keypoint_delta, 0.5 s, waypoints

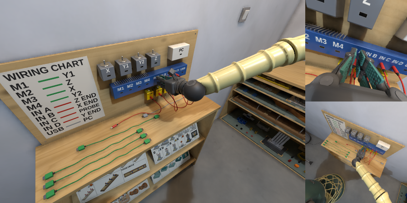R 46 383 633, -52 29 80, 84 0 55, 11. Camera 1387, 0 64 77, 100 -1 0

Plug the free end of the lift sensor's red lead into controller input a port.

R497500505510499505492499493
